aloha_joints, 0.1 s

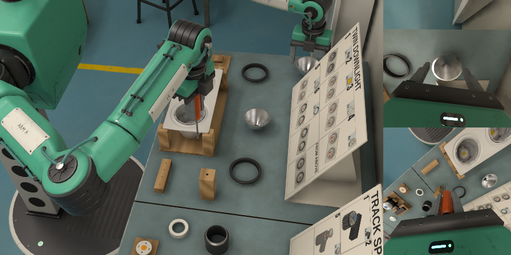R joints 98 41 -80 108 100 -103 -87, 539 -169 1034, 0 -1 -100, 41 91 0, 25. L joints 82 20 -78 42 -102 90 -79, 807 250 853, 0 0 -100, 98 -17 0, 87. Torso joints 556. Base. Camera 738 -957 1868, -18 65 -74, 98 19 -6
[1.432, 0.345, -1.365, 0.730, -1.778, 1.574, -1.373, 0.79, 1.702, 0.710, -1.391, 1.881, 1.741, -1.794, -1.520, 0.22, 0.556, 0.000, 0.000, 0.000]

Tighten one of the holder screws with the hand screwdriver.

[1.431, 0.345, -1.366, 0.731, -1.778, 1.574, -1.373, 0.79, 1.701, 0.635, -1.383, 1.908, 1.755, -1.785, -1.416, 0.00, 0.555, 0.000, 0.000, 0.000]
